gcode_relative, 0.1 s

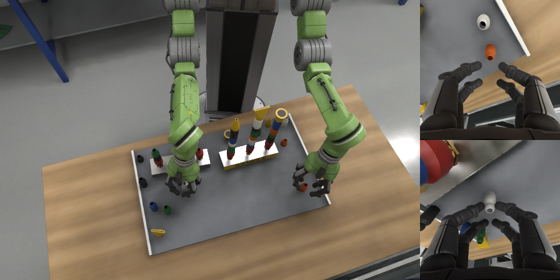R 613 -156 50, 27 -6 -96, 22 98 0, 17, tips 18 -16 146, 18 17 147, -18 11 147, -18 -11 147. L 585 234 88, 26 -10 -96, 38 93 0, 28, tips 18 22 146, 18 -22 147, -18 -22 146, -18 21 146. Base. Camera 902 -55 992, -45 -3 -89, -8 100 1

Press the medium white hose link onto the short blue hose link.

T1 G91 G1 X0.0 Y0.0 Z0.0 A0.0 B0.0 C0.0 S17.5
T1 M100 (middle) 0.0 -1.4 0.0
T1 M100 (ring) 0.0 1.4 0.0
T2 G91 G1 X0.0 Y0.0 Z0.0 A0.0 B0.0 C0.0 S28.6
